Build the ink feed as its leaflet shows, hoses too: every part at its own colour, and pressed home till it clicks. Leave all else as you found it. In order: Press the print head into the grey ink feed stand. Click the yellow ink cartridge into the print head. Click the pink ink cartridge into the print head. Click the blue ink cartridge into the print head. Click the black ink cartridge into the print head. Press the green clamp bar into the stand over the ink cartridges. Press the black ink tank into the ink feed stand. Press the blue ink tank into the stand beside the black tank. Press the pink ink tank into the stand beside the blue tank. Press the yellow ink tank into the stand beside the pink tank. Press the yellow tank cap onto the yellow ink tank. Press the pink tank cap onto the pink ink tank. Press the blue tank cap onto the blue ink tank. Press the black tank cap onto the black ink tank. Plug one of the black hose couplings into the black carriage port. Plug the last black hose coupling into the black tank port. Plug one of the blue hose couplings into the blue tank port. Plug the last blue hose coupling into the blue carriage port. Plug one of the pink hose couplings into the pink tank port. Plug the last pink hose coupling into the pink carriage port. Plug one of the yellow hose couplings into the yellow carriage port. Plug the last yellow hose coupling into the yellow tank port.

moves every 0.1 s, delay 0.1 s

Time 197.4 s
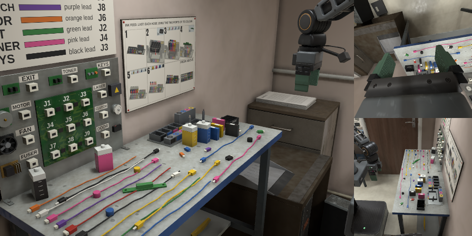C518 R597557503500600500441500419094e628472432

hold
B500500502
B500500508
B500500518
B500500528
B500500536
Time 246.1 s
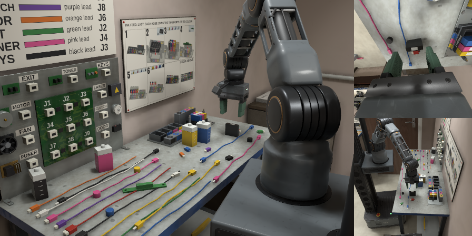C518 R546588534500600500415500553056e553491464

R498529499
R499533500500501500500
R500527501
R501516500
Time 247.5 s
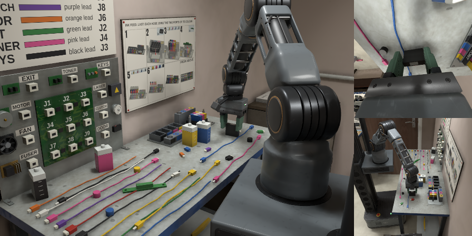C518 R545602534500600500416500554048e552497469

R495486503500500500490
R488474507500500500490
R473469514500501500500
R459471521500503500500
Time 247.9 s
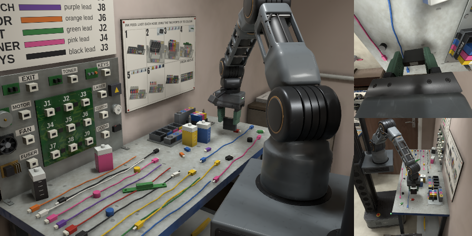C518 R542595536500600500416500554047e551495468

R448475527500503500500
R446480529500503501500
R449490528500503501500
R456500524
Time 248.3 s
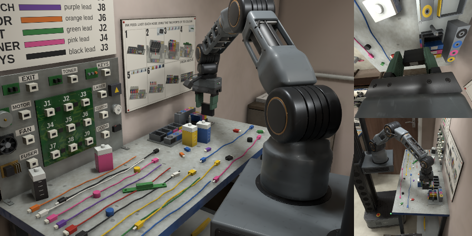C518 R521585547500600500418500558047e543501471

R473514513500501500500
R490522504
R499518500
R500509500
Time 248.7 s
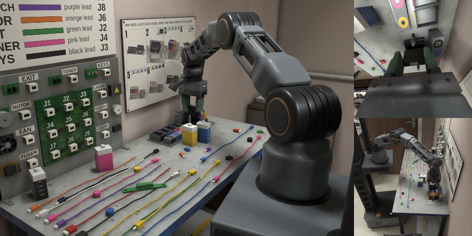C518 R511591552500600499419500559047e537512476

hold
hold
hold
R500502500
R499504501
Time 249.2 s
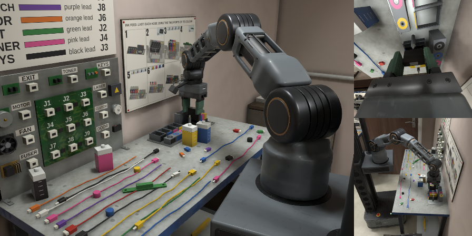C518 R511592552500600500419500559047e536513477

R499506501
R499507500
R500505500
hold
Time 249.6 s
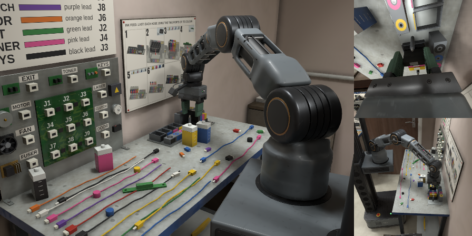C518 R510594552500600500419500559047e536514477

R501501500
hold
R501502500
R500509500
R499517500
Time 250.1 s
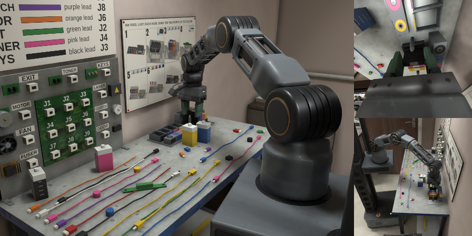C518 R510595552500600500419500559047e536514477

R500518500
R501515500
R501512501
R501507501
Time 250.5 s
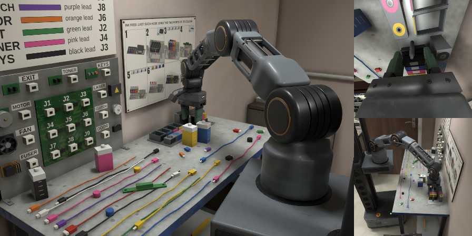C518 R510600552500600500419500559047e536517478

R501504501
R501502501
R501501501
hold
hold
